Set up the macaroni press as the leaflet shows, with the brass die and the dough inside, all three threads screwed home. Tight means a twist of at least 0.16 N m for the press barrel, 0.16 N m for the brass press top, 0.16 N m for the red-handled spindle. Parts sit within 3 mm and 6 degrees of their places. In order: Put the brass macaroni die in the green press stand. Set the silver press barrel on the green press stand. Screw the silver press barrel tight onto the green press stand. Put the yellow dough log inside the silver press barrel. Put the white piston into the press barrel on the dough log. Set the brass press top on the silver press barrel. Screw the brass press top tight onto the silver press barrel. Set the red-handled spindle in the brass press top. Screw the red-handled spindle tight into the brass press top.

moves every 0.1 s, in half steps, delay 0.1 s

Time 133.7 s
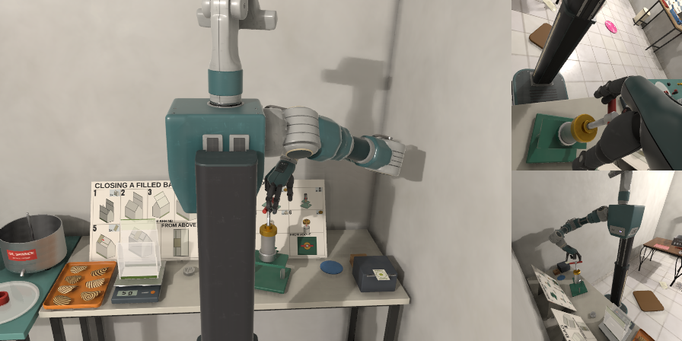C523 R521661565500600500440500420091t515493625i524600626m507599626r490540566l479539559e591606531

R470500514
Rm499501500
hold
R498498496
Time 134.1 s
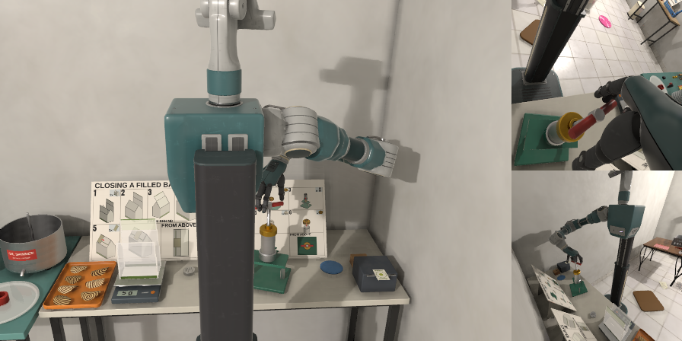C523 R516661567500600500437500423092t515493625i524600626m507601625r490540566l479539559e588609534

Rt500502500i500498500m500497500
R495500496t500507500i500493500m500491500
R494500495t500511499i500490499m500488500
R491500489500498500500t500510499i500490499m500501500
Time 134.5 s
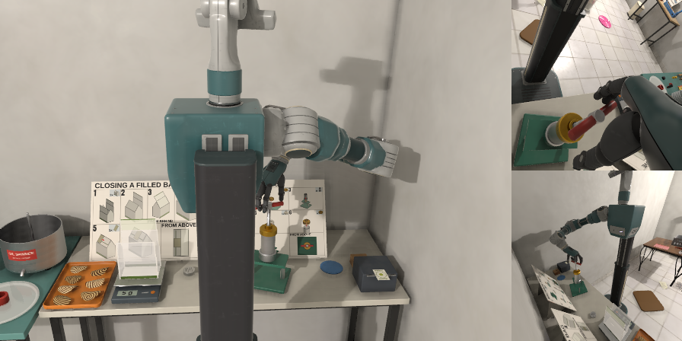C523 R515661566500600500437500423082t515499625i524595626m506597625r490540566l479539559e588609534

R489500485t499509500i500491500
R489500485500506500500t500505500i500497500m500493500
R489500488500518500500t500512500i499496500m500485499r500500497l500500498
R494498492500530500500t500501500i500498500m500499500r499500500l500500501e520488480
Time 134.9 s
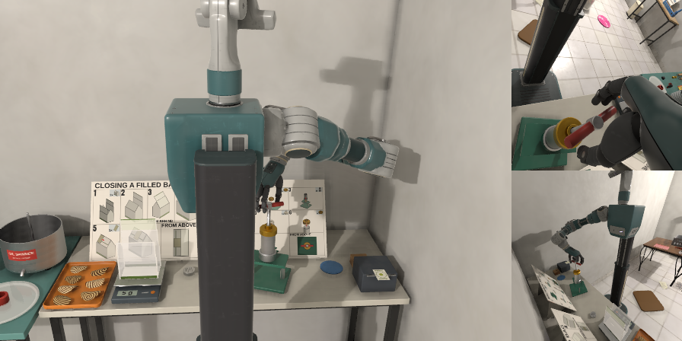C523 R514661564500600500435500424064t515509624i524585625m506592625r490540566l479539559e588609533

R498498493500538500500t500499500m500501500r500500501l500500501
R500498494500540500500m500496500
R501500493500542500500t501503500i500498500m500495500
R500500494500542500500t502510500i500495500m500495500r500500498l501500498
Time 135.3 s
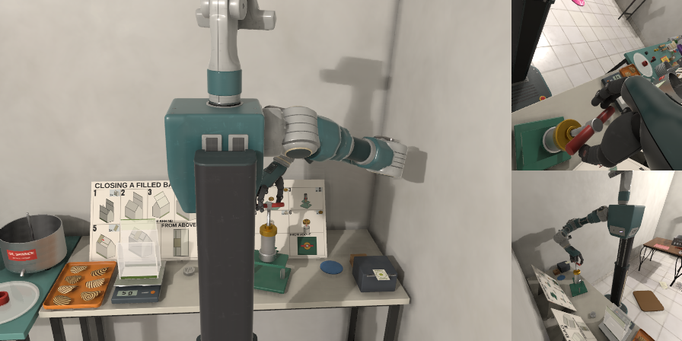C523 R513661563500600500419500442060t514511624i524583625m506589625r490540566l478539560e592607529

R500500494500542500500t503514499i499494500m499494500r500500497
R498500496500542500500t503509500i500497500m499495500l501500497
R495498496500542500500t503505500i500501500r500500497
R495498496500538500500t504502500i500503500r500500497l500500497
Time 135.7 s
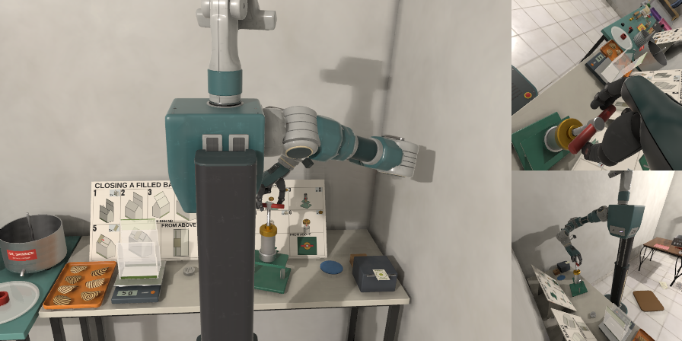C523 R514661563500600499404500473052t511515624i523578625m507586625r490540563l479539557e597604522

R495500496502530501500t504501500r500500497
R497500497502518501500t505500500i500502500m499497500r499501498l500501499
Ri500502500r499501500
Rt505500500r500501501l500500501
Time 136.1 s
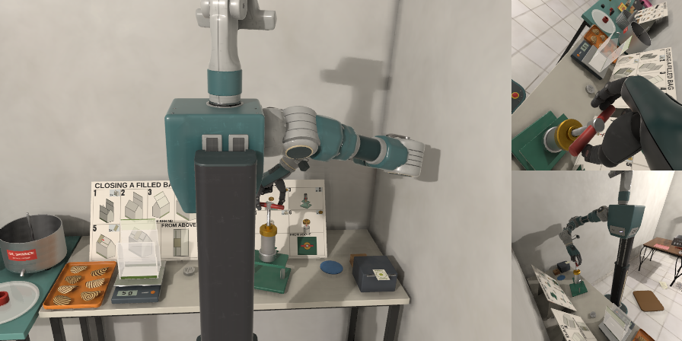C523 R513661563499600500401499489056t510512624i523581625m507585626r490541560l479540555e600602518

Rm499498499r500500502l500500502
Rr500500502
Rr500500502l500500502
R500498497t505500501m499499500
Ri500501500r500500501
R500500497
R500500497t505499500r500499501
Rl501500501
Rr500500501
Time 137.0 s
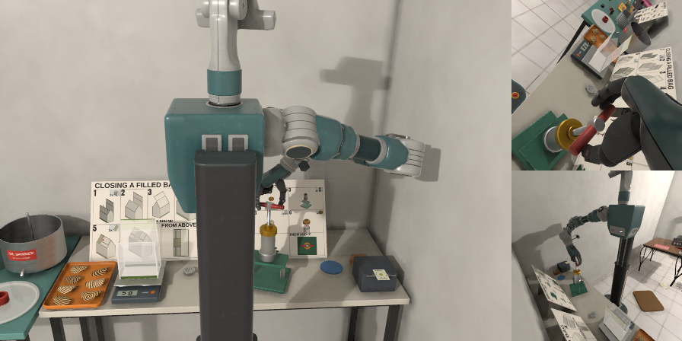C523 R513661563499600500401499489057t510512624i523583625m507586625r490540564l478540558e600602518

R498498499501500498500t505498501i500502500m499499500
R498494499500496497500t505492501i500507500m499504500r500500501
R498474496500490497500t504486501i500513500m499510500r500500501l500499501
R498440496500486500500t503486500i500513500m499511500
R515422486500486500500t501491499
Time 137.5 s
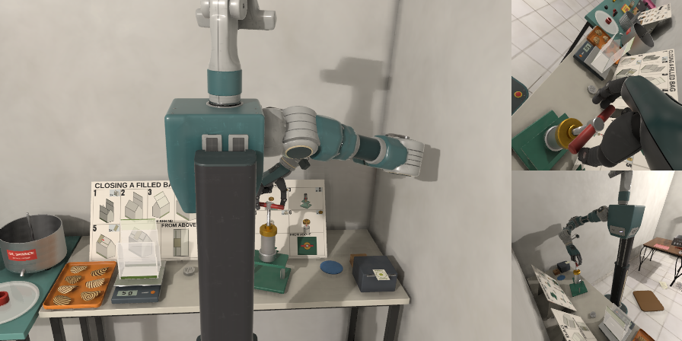C523 R514659563501600500401500485072t514504625i523591626m507591626r490540565l479539559e600602519

R541430464500486500500
R564450447500486500500
R576470436500486500500
R576484436500488500500
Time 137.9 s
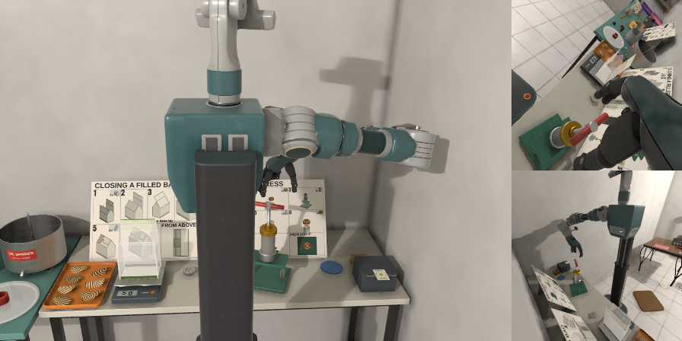C523 R522645557500600500403500475088t515495624i523599625m506598626r490540566l479539559e605592512

R567488444500490500500
R552492458498492499500
R533494471
R516496485
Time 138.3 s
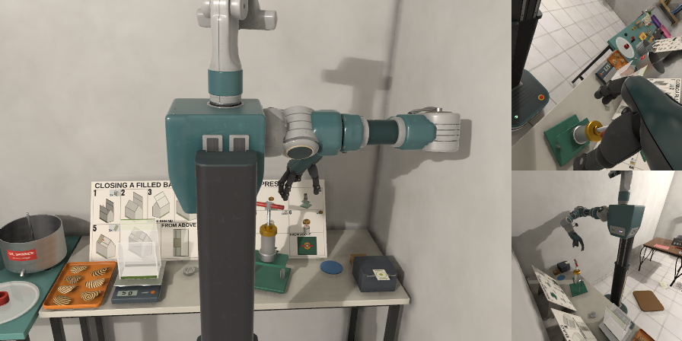C523 R537643545500600501405500468089t515495624i523599625m506598626r490540566l479539559e609576496

R505498494
R500500497
hold
hold
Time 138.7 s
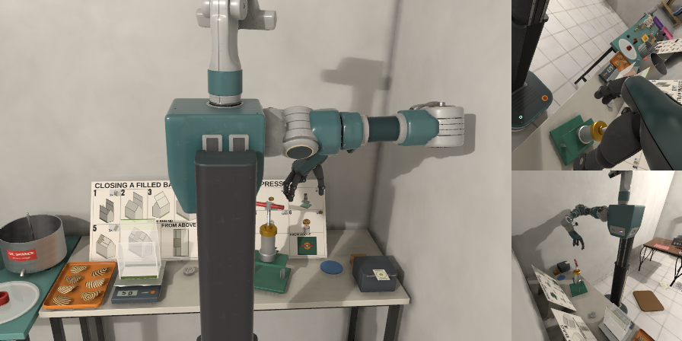C523 R539642544500600500406500467089t515495624i523599625m506598626r490540566l479539559e610573494

hold
hold
hold
hold
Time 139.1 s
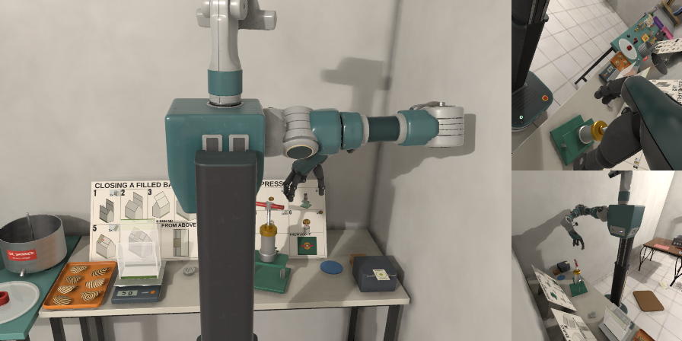C523 R540642544501600500406500467089t515495624i523599625m506598626r490540566l479539559e609573494

hold
hold
